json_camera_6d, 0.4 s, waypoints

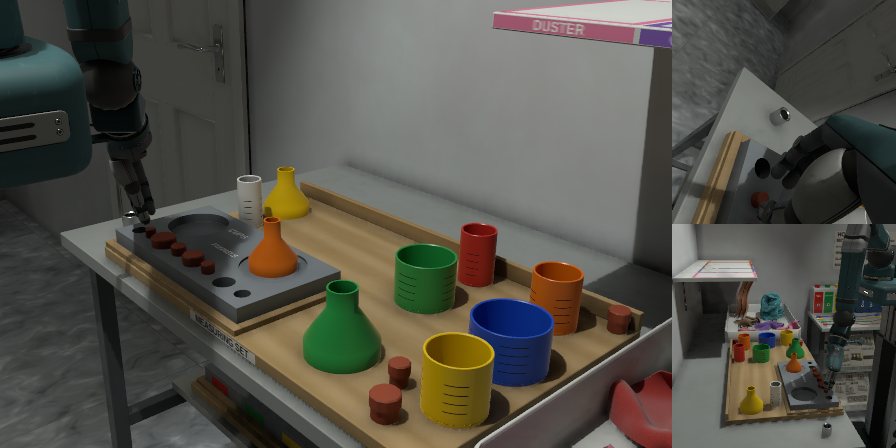R -289 -19 1095, 21 92 34, -29 -27 92, 25, tips 15 27 124, 21 67 125, 4 67 125. Base. Camera 477, 1 -93 -37
{"arm": {"position": [-0.289, -0.019, 1.095], "rotation": [-0.934, 0.294, -0.202, -0.285, -0.275, 0.918], "gripper": 0.025, "thumb": [0.015, 0.027, 0.124], "index": [0.021, 0.067, 0.125], "middle": [0.004, 0.067, 0.125]}, "base": [0.000, 0.000, 0.000]}

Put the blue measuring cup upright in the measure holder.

{"arm": {"position": [-0.266, -0.052, 1.071], "rotation": [-0.952, 0.266, -0.154, -0.230, -0.282, 0.931], "gripper": 0.096, "thumb": [0.015, -0.011, 0.123], "index": [0.021, 0.106, 0.124], "middle": [0.004, 0.106, 0.125]}, "base": [0.000, 0.000, 0.000]}
